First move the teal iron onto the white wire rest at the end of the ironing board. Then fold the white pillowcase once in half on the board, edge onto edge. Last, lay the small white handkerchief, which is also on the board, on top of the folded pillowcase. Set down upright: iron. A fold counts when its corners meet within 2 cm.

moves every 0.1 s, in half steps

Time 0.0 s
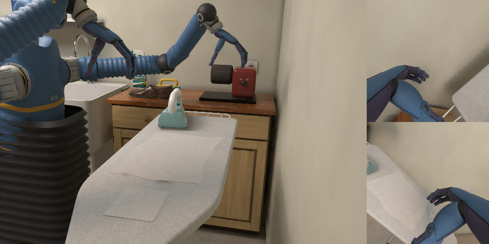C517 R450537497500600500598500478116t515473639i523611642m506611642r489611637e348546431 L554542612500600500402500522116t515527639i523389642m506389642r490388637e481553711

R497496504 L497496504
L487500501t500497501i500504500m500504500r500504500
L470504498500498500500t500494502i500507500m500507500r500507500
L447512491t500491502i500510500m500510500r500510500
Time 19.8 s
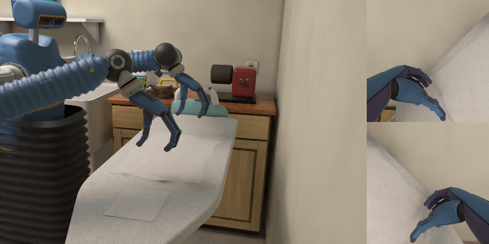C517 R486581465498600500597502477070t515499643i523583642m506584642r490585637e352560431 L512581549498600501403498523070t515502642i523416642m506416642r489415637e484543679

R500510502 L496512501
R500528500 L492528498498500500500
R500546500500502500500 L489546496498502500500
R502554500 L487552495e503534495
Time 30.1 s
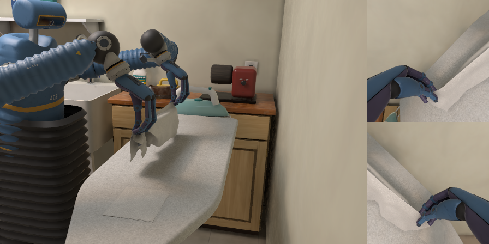C517 R477572466494600501597506476002t515530645i524548642m507545643r490542638e348557430 L498572550495600501403494525000t515465644i524450642m506451642r489456638e483539679

R540540492499500504500 L540540492501500504500
R545534491501500504500 L545536491501500506500
R547532489501500506500 L547532491501500506500
R547532489501500506500 L549534492501500506500e501520476
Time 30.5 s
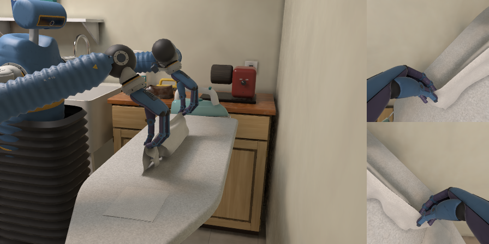C517 R486580464490600502596510476002t515530645i524548642m507545643r490542638e356560431 L507580548490600502404490525000t515465644i524450642m506451642r489456638e484545676

R547532489501500506500 L551534490501500506500
R547532489501500506500 L549530490501500506500
R547534489501500506500 L549534490501500506500
R550530488501500504500 L551534490501500504500
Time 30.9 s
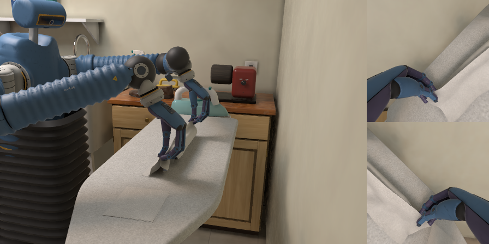C517 R496588461485599503596515476002t515530645i524548642m507545643r490542638e365561434 L517588545485599504404484525000t515465644i524450642m506451642r489456638e484549672

R550530488501500504500 L551532490501500504500
R547530489501500506500 L547530489501500504500
R541526490501500506500 L543528491501500504500
R532522494 L536522495501500504500e498514471
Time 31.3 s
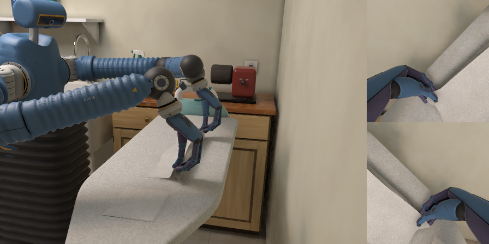C517 R506595459480598505595520476002t515530645i524548642m507545643r490542638e375564438 L527595543481598505405480524000t515465644i524450642m506451642r489456638e484553667

R517510497500500502500e523504509 L519510498
R504500499 L506500501
hold
hold
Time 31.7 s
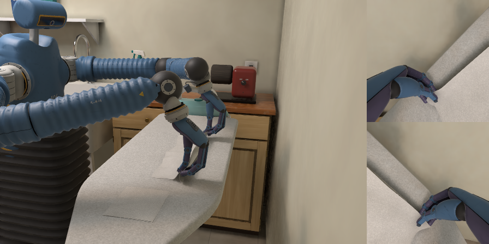C517 R508597458479598505595521476002t515530645i524548642m507545643r490542638e378564438 L530597542480598505405479524000t515465644i524450642m506451642r489456638e484553665

R498496502
Rt500513499i498495497m499498498r500503500 Lt501487499i498506498m500503499r500498500
R498494502t500496500i500510500m500513500r499517502 Lt500503501i499494500m500492500r500491500
Rt500478499i500521500m500530500r500529501 L497496504t500520501i500482501m500480501r500477500
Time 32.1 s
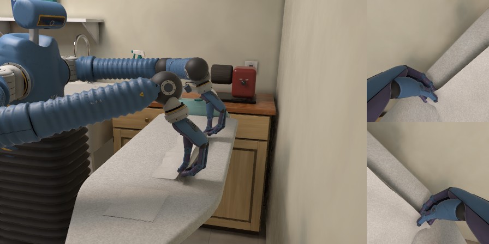C517 R508597458479598505595521476002t515530644i524549642m506546643r490544638e378564438 L530597542480598505405479524000t515465644i523450642m506450642r489455638e484553665

Rt499470498i500525500m500533500r500530499 Lt500526500i500478500m500483500r500473500
Ri499521500r501518498 Lt500521499i500484500m500485500r500483499
Rt500490499i499513500r500511499 Lt500509499r500492499
Rr500506500 Li500498500
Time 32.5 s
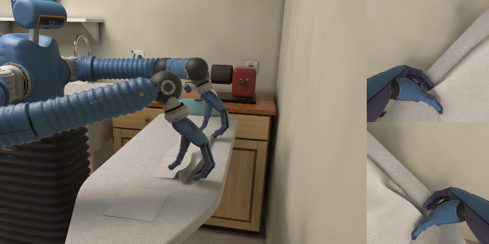C517 R508597458479598505595521476061t515503643i523577642m506581642r490577638e377564438 L530597542480598505405479524047t515490644i523427642m506429642r489428637e484553666

Ri500503500
L500496502
hold
R499494504
L498494502
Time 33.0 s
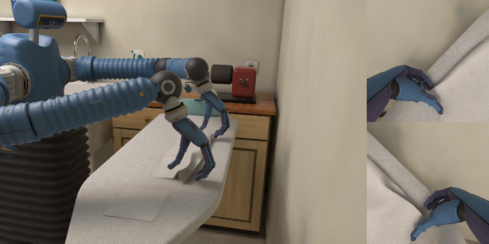C517 R508597458479598505595521476065t515501643i523581642m506582642r489582638e378564438 L530597542480598505405479524049t515491644i523426642m506426642r489426637e484553665

R500490502 L498492502
R504484501500500498500 L500490502499500496500
R506474499499500496500 L502490502497500493500
R504460501 L504488503497500493500
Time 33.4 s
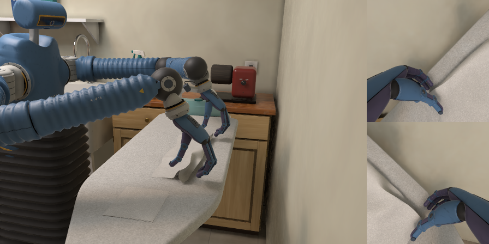C517 R509594458481598504595520476065t515501643i523581642m506582642r489582638e378563439 L531595542483598504405482525049t515491644i523426642m506426642r489426637e484553666

R498446502499498496500 L502484502498500491500
R488436499499498494500 L502478500496500489500
R469442483498498491500 L498472502495500487500
R447458460498498491500e445488478 L493466503495500483500
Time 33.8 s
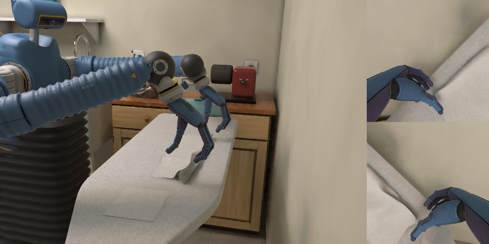C517 R506583455486599503596515477065t515501643i523581642m506582642r489582638e375560437 L532591542491600502404491525049t515491644i523426642m506426642r489426637e484551668

R433478441498498491500 L489464506496500481500e500482510
R427492431498498491500 L487462505494500478500e499480514
R425498429498498491500 L481462510494500478500
R423502429500498490500 L470476514494500478500
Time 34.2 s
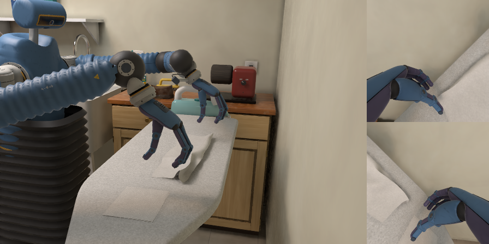C517 R493581442491600501597509478065t515501643i523581642m506582642r489582638e357559432 L530585543505600499403505525049t515491644i523426642m506426642r489426637e484546672

R429502432500498490500 L466488517494500478500
R434500437498498491500 L464496517494500478500
R445500450497498493500 L468502516495500483500
R459500463499500496500 L474506515495500487500
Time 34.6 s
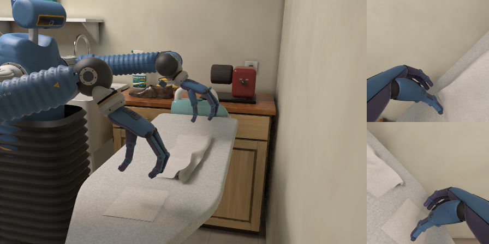C517 R480583429498600500598502480065t515501643i523581642m506582642r489582638e339560429 L524584545520598495405520524049t515491644i523426642m506426642r489426637e484546679

R476498479 L483504511498500491500e501504506
R489496492 Le500500498
hold
L498496502
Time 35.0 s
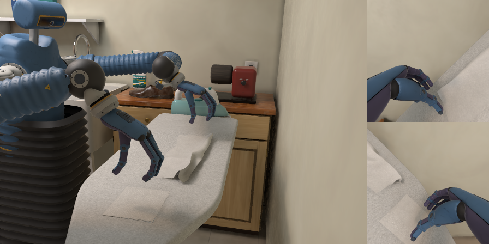C517 R477583426498600500598502479065t515501643i523581642m506582642r489582638e336560428 L522585546523597494406524524049t515491644i523426642m506426642r489426637e484546681

hold
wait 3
L499496504
R499494504
L499496504
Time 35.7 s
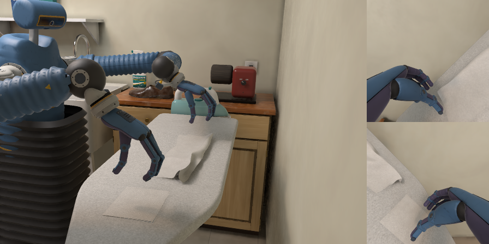C517 R477583426498600500598502480065t515501643i523581642m506582642r489582638e336560428 L522585546523597494406524524049t515491644i523426642m506426642r489426637e484546681

hold
hold
L500512502
L500528502
L500540502
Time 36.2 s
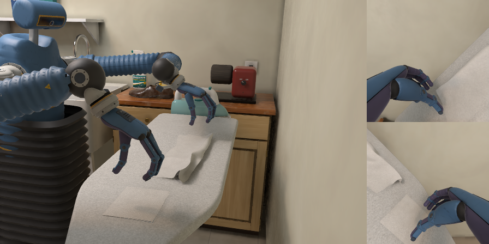C517 R477583426498600500598502480065t515501643i523581642m506582642r489582638e336560428 L522588546523597494406524524049t515491644i523426642m506426642r489426637e484548681

L500540502498498498500e502524492
L500538502e501518488
L500530502
L500516502
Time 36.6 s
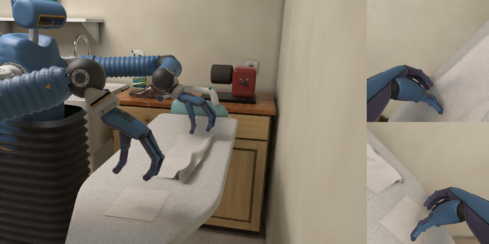C517 R477583426498600500598502480065t515501643i523581642m506582642r489582638e336560428 L522596546524597494406525523049t515491644i523426642m506426642r489426637e485552681

hold
hold
hold
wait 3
L498498502
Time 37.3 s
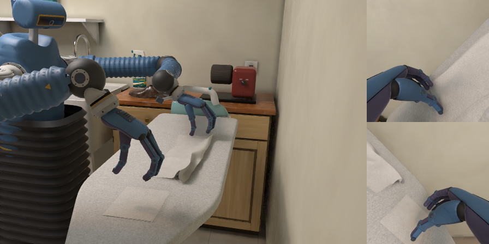C517 R477583426498600500598502479065t515501643i523581642m506582642r489582638e336560428 L522598546524597494406525523049t515491644i523426642m506426642r489426637e485553681

hold
L498498502
L499498504
L499500504
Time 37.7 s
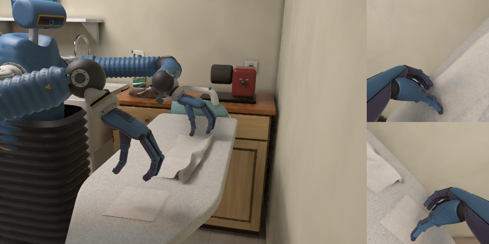C517 R477583426498600500598502480065t515501643i523581642m506582642r489582638e336560428 L522598546524597494406525523049t515491644i523426642m506426642r489426637e485553681

L498500502
L492500500
L487500501
L485498503
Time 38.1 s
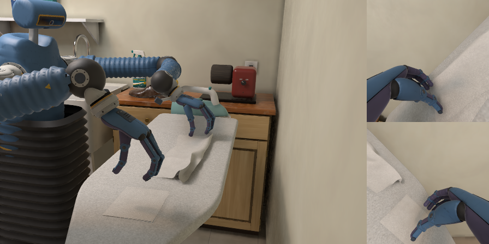C517 R477583426498600500598502480065t515501643i523581642m506582642r489582638e336560428 L521598546524597494406525523048t514489644i523426642m506426642r489426637e485553681

L483498503t501503500
L483498503
L484498501t501504499
L484500501
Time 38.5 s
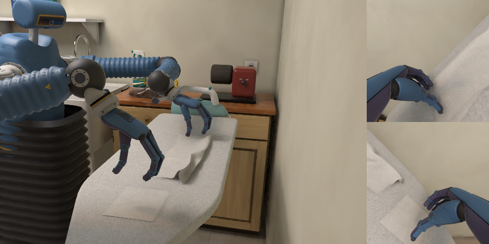C517 R477583426498600500598502480065t515501643i523581642m506582642r489582638e336560428 L518598546524597494406525523049t515490644i523426642m506426642r489426637e485553681

L483498503t501504499
L483498503t501505499
L485498503500500500500
L489498502t500505499
